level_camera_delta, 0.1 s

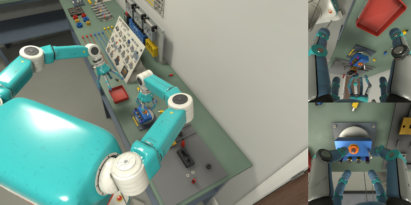R -17 921 725, 1 100 0, -30 0 -95, 56, tips 0 -35 124, 34 0 123, 0 34 124, -34 0 124. L -229 889 868, 37 90 -25, -14 32 94, 126, tips 0 73 123, 73 0 123, 0 -73 123, -73 0 123. Base. Camera 1057, 2 77 63, 100 -3 0

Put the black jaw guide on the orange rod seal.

R527504469500500500528t500487500i515500500m500515500r485500500 L501500500 B500500500
